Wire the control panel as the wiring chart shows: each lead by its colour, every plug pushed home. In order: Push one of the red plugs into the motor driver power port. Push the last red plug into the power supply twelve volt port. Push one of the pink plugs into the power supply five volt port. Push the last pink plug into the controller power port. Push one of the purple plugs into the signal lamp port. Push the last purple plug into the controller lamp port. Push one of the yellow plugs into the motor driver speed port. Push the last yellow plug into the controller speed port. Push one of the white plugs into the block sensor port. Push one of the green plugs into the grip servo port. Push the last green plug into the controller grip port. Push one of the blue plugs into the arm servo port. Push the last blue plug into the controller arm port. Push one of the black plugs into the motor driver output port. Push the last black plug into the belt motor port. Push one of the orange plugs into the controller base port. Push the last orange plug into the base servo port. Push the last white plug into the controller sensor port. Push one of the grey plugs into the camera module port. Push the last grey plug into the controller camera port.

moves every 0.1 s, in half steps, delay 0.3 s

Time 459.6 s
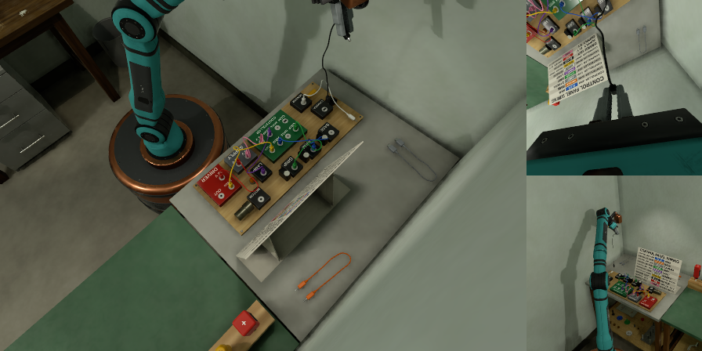C564 R536638408525588458588498548011

R429498467516532504500
R430498465514532503500
R432500463514532502500
R431500463514532501500
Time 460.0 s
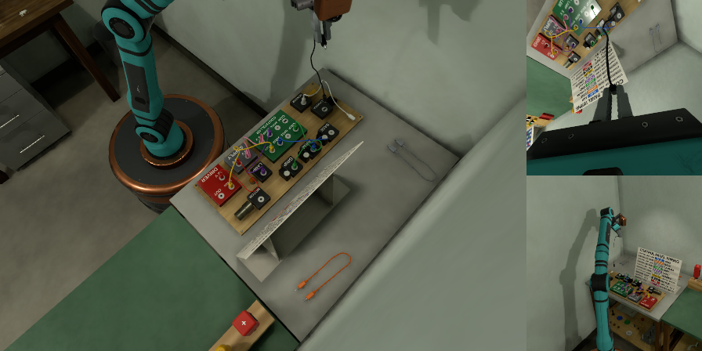C564 R523638403515592464595496531011

R430498463516532501500
R430498463516532502500
R432500465516532503500
R433500464514532502500
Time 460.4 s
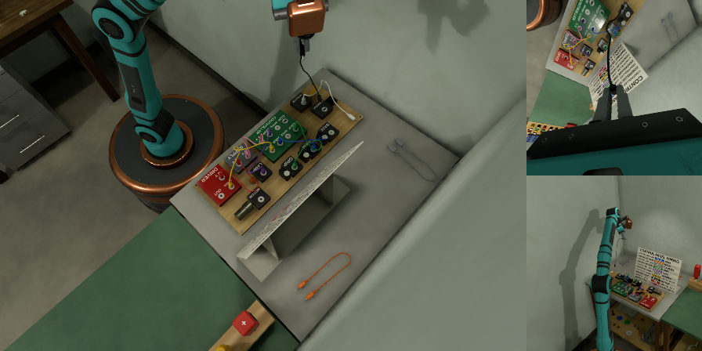C564 R511639396507595470599495510011

R431500464514532502500
R429498462514532501500
R430500461514532500500
R431500458514532499500
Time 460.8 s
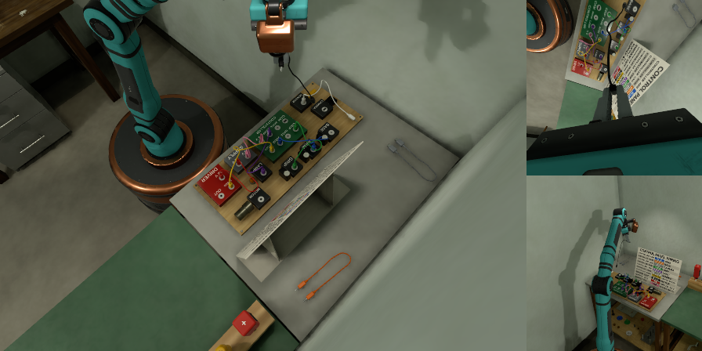C564 R499639389501598479599497489011

R433500454512532497500
R433498451511532497500
R433500450509532497500
R435500449509532496500
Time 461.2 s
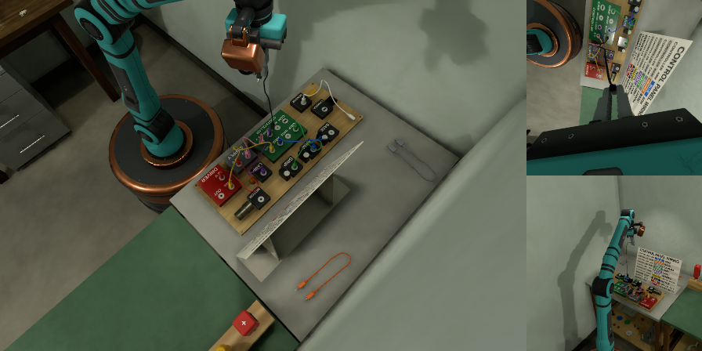C564 R489640383498599487596498471011

R437500446508532494500
R435498444508532493500
R436500441507534493500
R436500442507534493500
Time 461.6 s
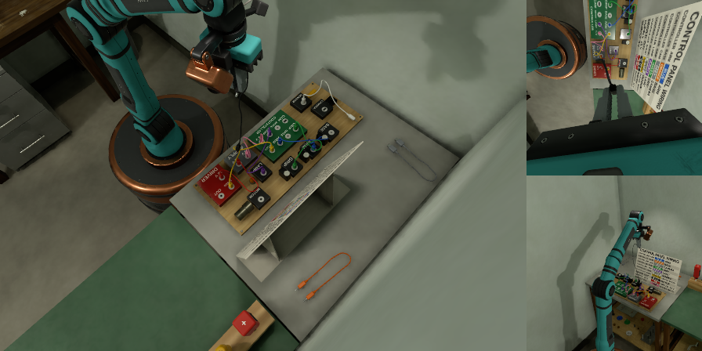C564 R477640374499600494588498452011

R440500445505532494500
R459498464503520495500
R481498483501510499500
hold
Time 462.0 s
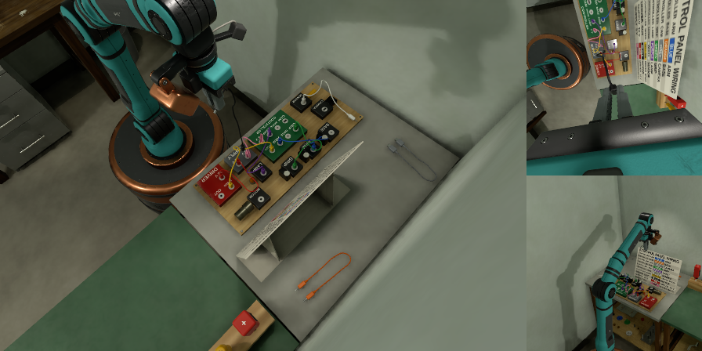C564 R464641361504600500574497433011

hold
hold
hold
hold
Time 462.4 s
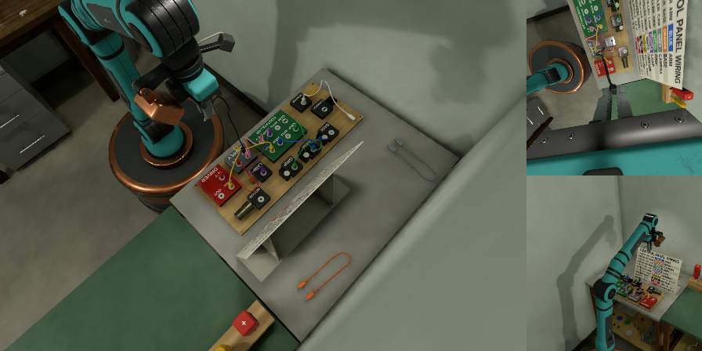C564 R461641358505600501569497428011

hold
R500500503
hold
hold
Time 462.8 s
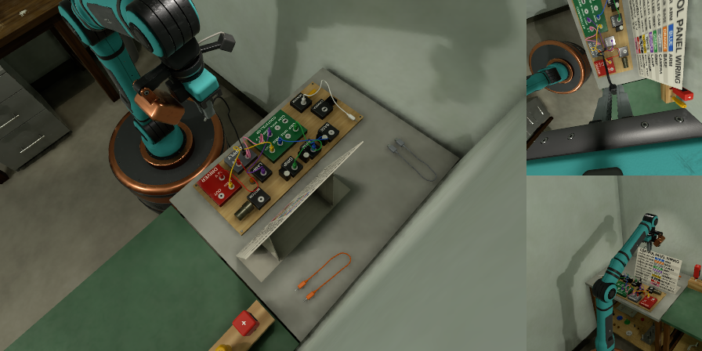C564 R461641358505600501569497428011

hold
R476498479503512497500
R454500459506524494500
R438502443507532493500
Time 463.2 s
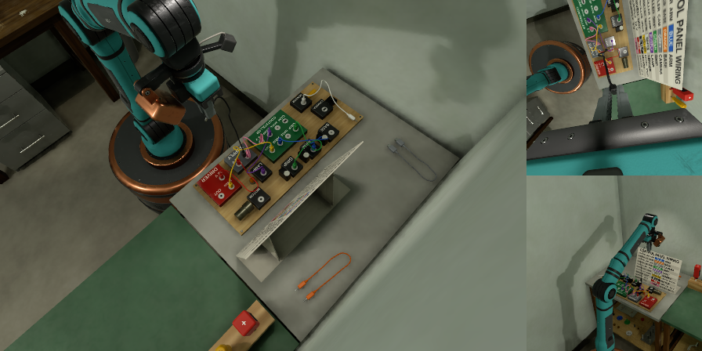C564 R461641358505600501569497428011

R437502442506532492500
R441504443505532494500
R442504444504530493500
R446506446506528494500
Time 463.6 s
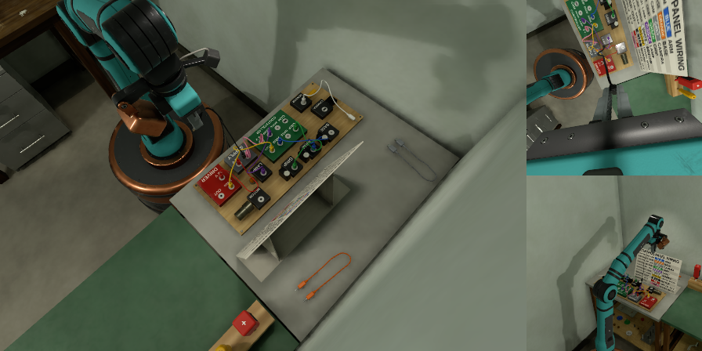C564 R454641350509600504558498419011

R447506446505526496500
R451508450504522495500
R453512451502520496500
R456514455501518496500
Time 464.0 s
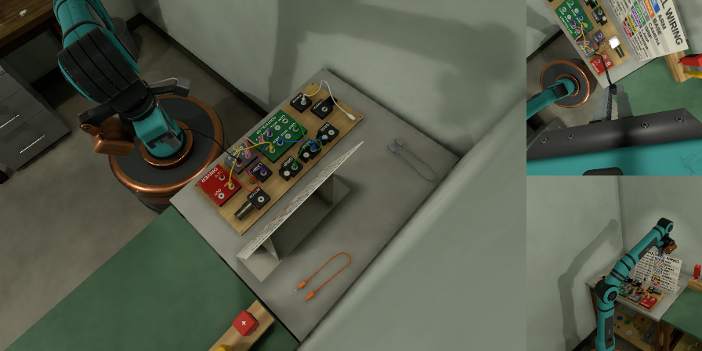C564 R445642341513599505544499410011

R461516456501516498500
R464516457501514498500
R465518458501512498500
R466518457501510498500
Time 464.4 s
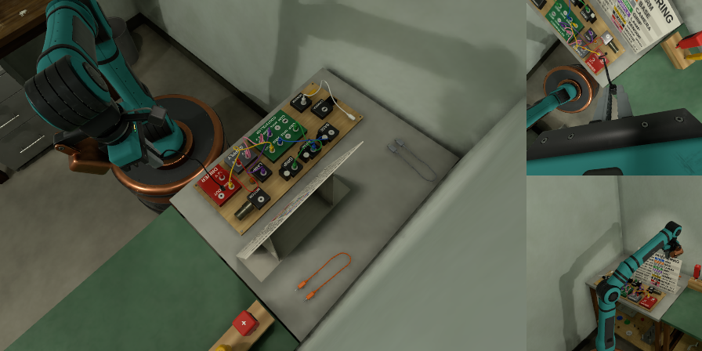C564 R436645332517598505531500405011

R465518458499510498500
R467520457499512498500
R466520460498512498500
R465520460500510498500
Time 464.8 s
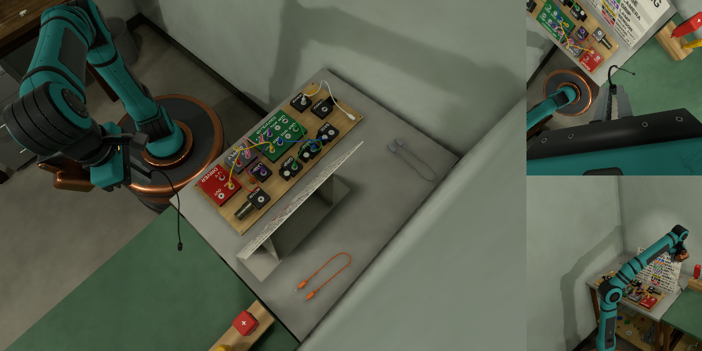C564 R429649322519598505523500403011

R467520459500510498500
R468520462500510500500
R471520465500508500500
R474520468500506500500
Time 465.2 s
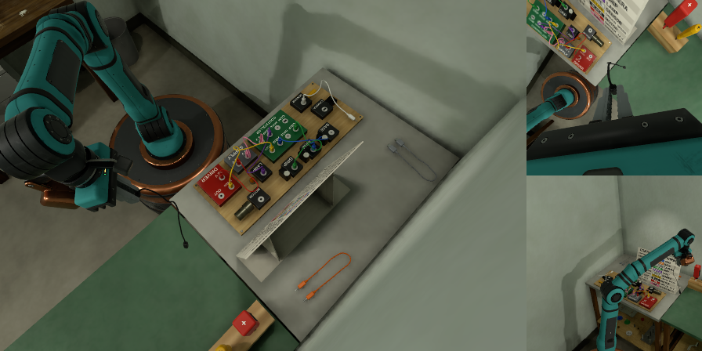C564 R423652315520598503516500401011

R475520471500506498500
R479520473
R480520478498504500500
R484522480
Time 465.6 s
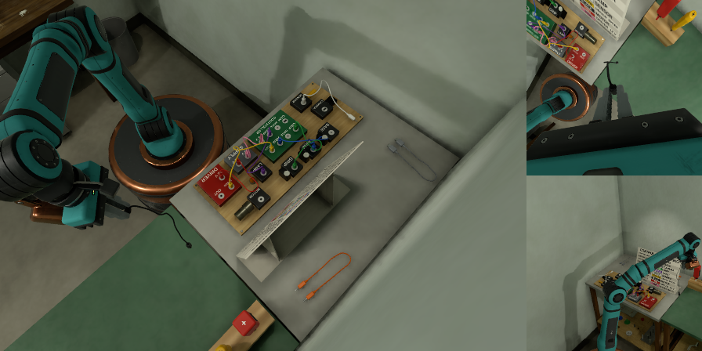C564 R417657307521598503511501401011

R485522485
R487522485
R487520487
R487520487
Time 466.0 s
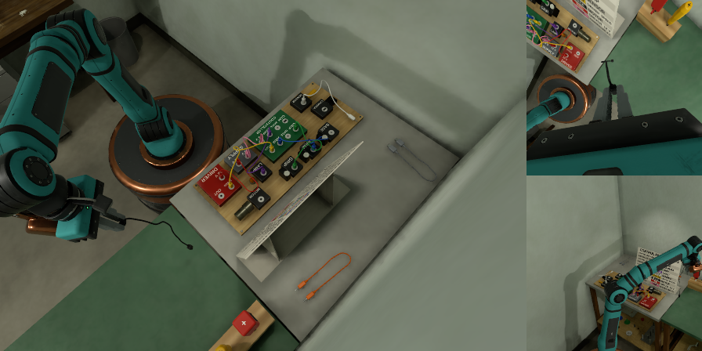C564 R414661303522598502509500400011

R489518487
R491516489
R493514491
R493510493
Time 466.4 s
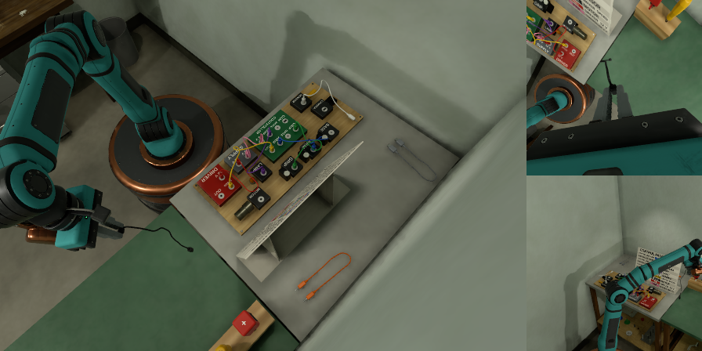C564 R411666300522598502509500400011

R494508495
R496504498
R498502500
hold
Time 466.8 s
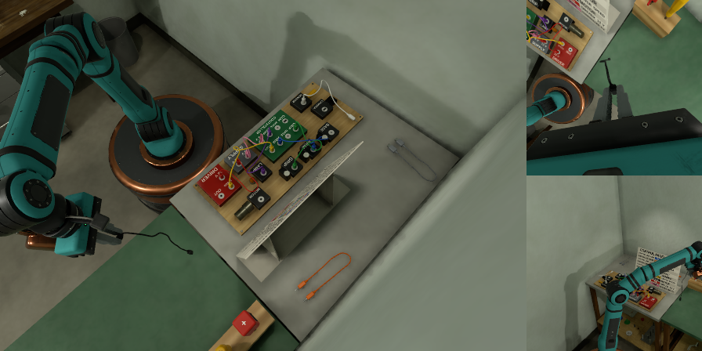C564 R410669297522598502509500400011

hold
hold
hold
hold
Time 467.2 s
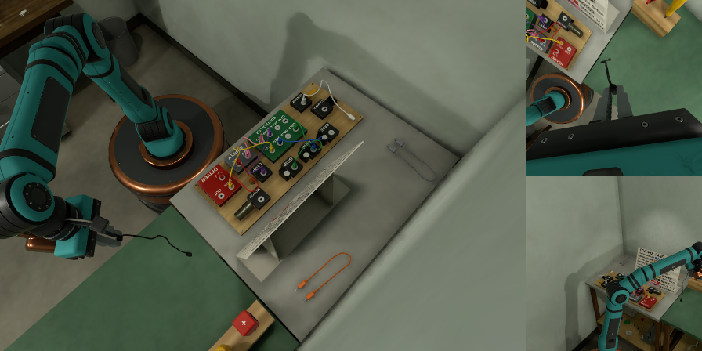C564 R409669297522598502509500400011

hold
hold
R504496504
hold
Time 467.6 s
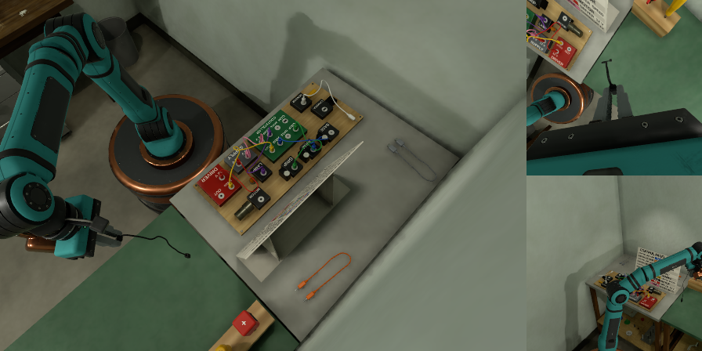C564 R409669297522598502509500400011

hold
hold
hold
hold
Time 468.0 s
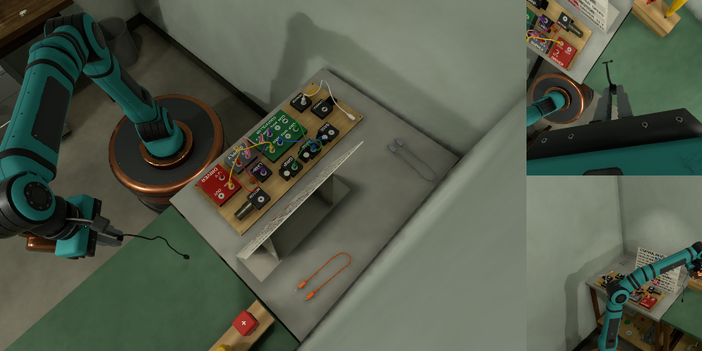C564 R410669297522598502509500400011

hold
hold
hold
hold
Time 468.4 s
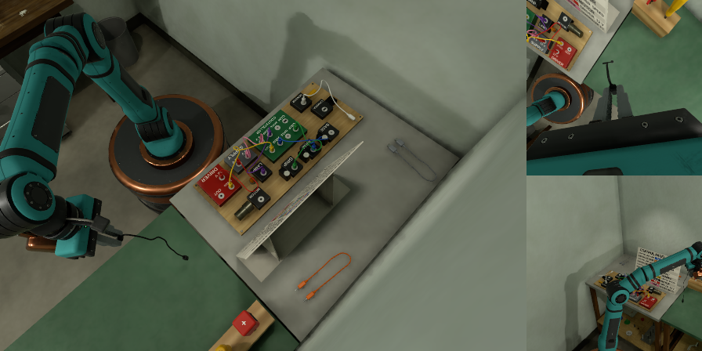C564 R410669297522598502509500400011

hold
hold
hold
hold
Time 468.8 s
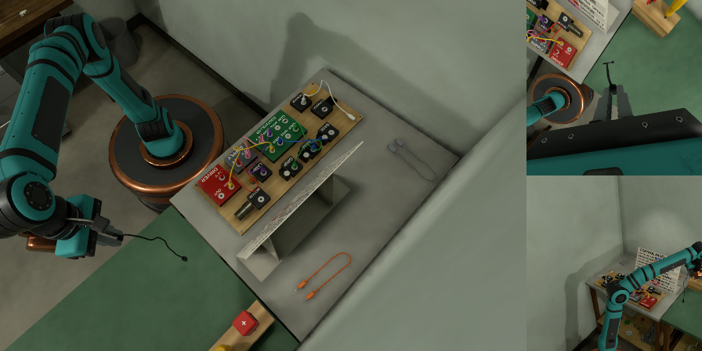C564 R410669297522598502509500400011

hold
hold
hold
hold
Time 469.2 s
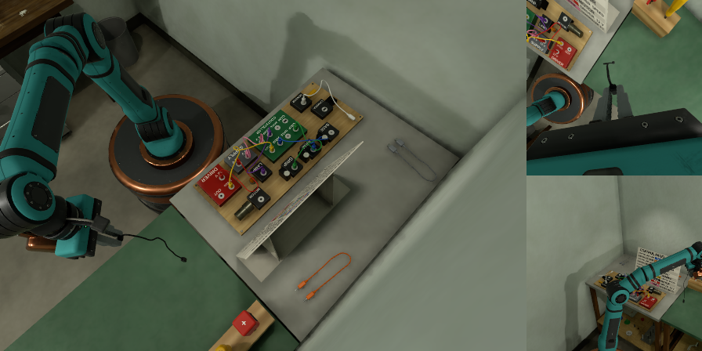C564 R410669297522598502509500400011

hold
hold
hold
hold
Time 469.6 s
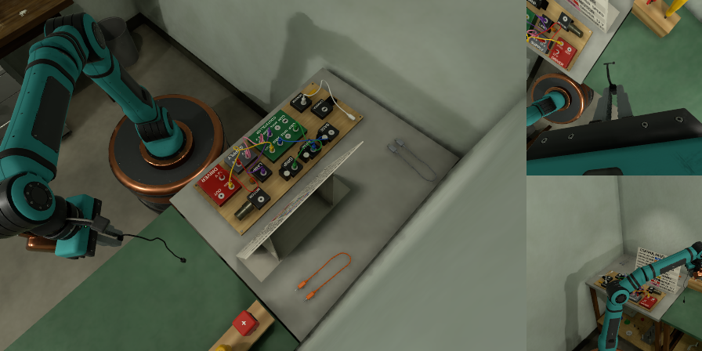C564 R410669297522598502509500400011

hold
hold
hold
hold
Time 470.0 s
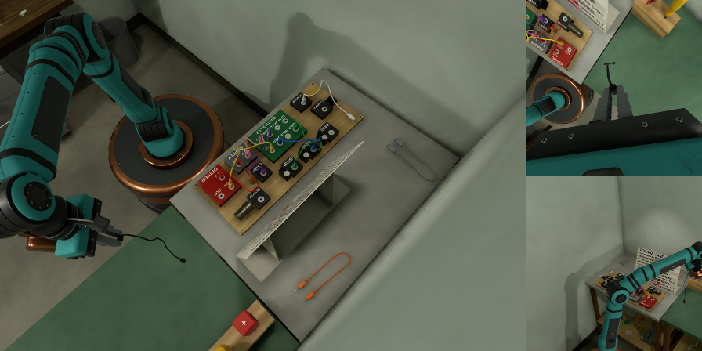C564 R410669297522598502509500400011

hold
R500500502
R500504502
R498508500
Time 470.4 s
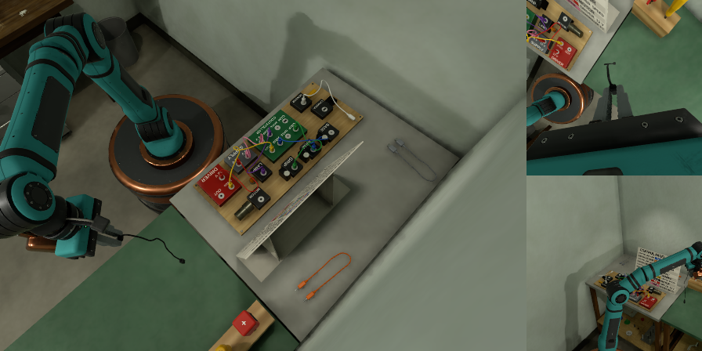C564 R410669297522598502509500400011

R496512498
R494516495
R494520495
R494520495
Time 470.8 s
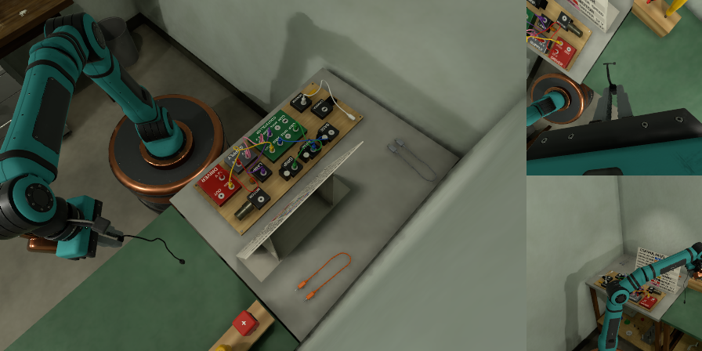C564 R410671297522598502509500400011

R496518498
R498518498
R500518502
R501518506
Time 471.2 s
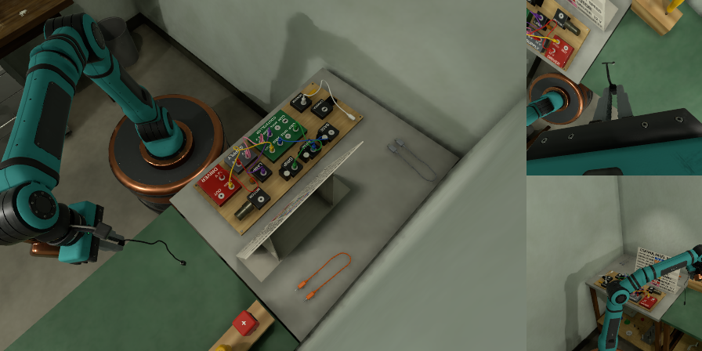C564 R409675295522598502509500400011

R505518510500500498500
R509516517
R512518525500500496500
R515514533500500496500
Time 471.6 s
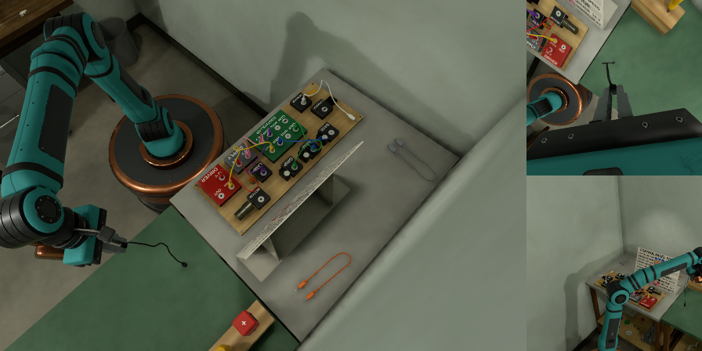C564 R409678295522598502509500400011

R519514540501502494500
R520512542501502494500
R520516544501500494500
R521516544500500494500
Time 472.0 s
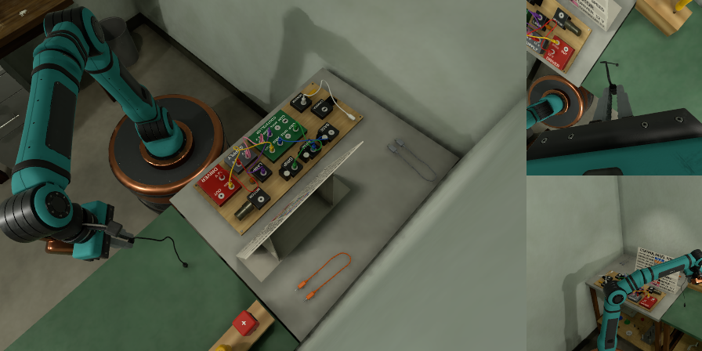C564 R411682299524597502509500400011

R523520544500500494500
R524526544501500492500
R525530544501500492500
R525534544501500490500
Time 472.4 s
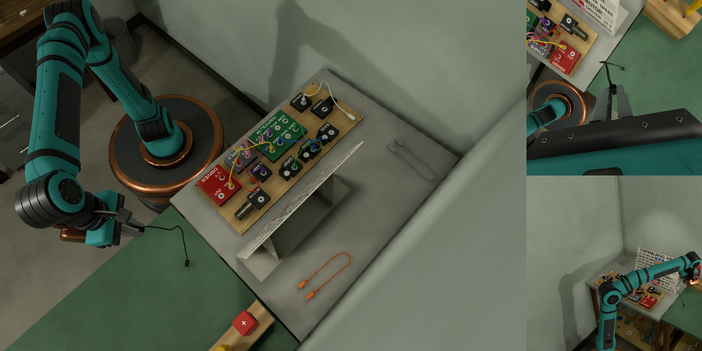C564 R414685307528596502508500400011

R526534546501500490500
R526534546501500490500
R526534546501500490500
R524536544501500490500
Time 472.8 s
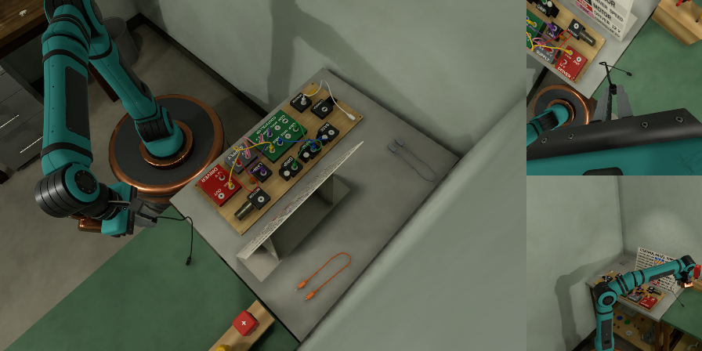C564 R419691314533594503508500400011

R524538546501500490500
R526538546499500490500
R528536546501500488500
R529538544501500488500
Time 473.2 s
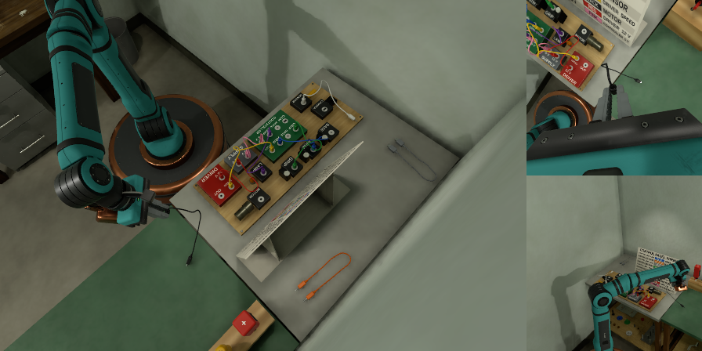C564 R424699322539592503508500400011

R529538542501500486500
R531540543501498486500
R532540545501498484500
R534538545501498484500
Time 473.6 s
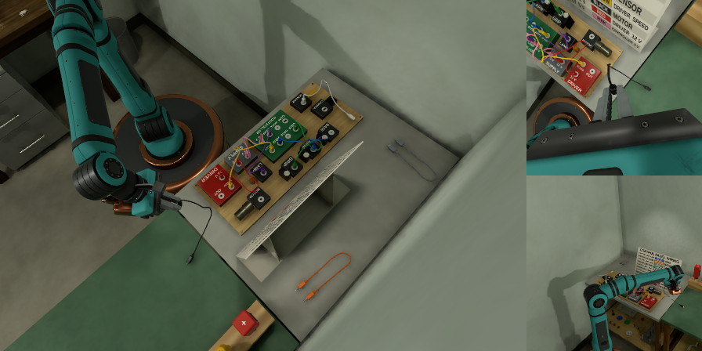C564 R428705329544590504508500400011

R532538545501500484500
R530538543501500484500
R530540543501498484500
R530542541501498484500
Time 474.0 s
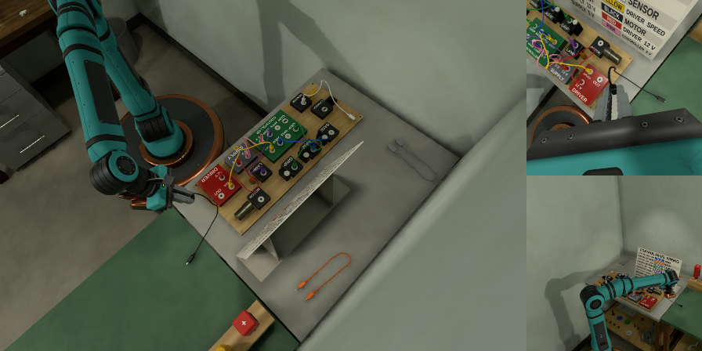C564 R435714338554584505509500400011

R528544539501498484500
R525546535502498482500
R523546530502498482500
R521548528502498484500
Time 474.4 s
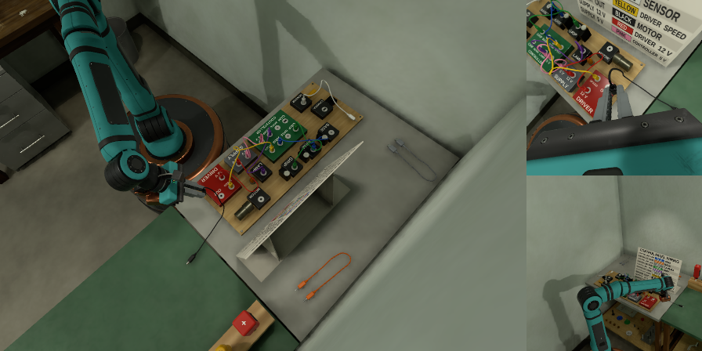C564 R440720345561579506510500400011

R519546524502500484500
R514544520501500488500
R510538515501500490500
R505532511
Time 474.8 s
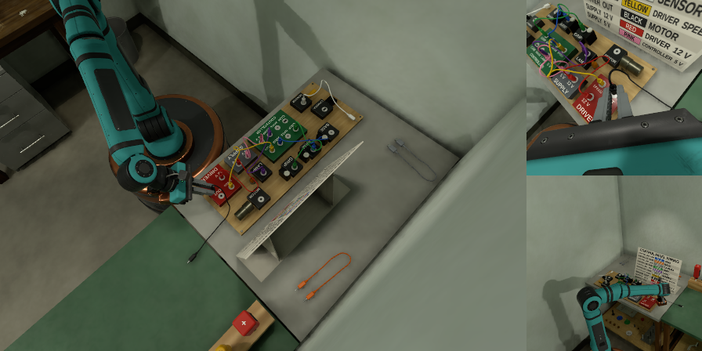C564 R445731351569571508511500401011

R501526506
R500516504
R500510502
hold
